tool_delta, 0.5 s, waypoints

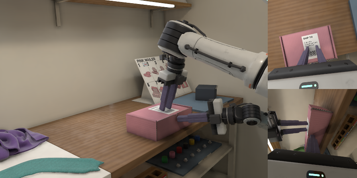R 176 321 940, -89 17 43, 14 99 -9, 0. L 124 287 1005, -20 95 22, 75 0 66, 30. Base. Camera 380, -1 20 98, 100 4 0

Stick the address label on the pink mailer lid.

R505499513500500500500 L497500504500499500500 B500500500
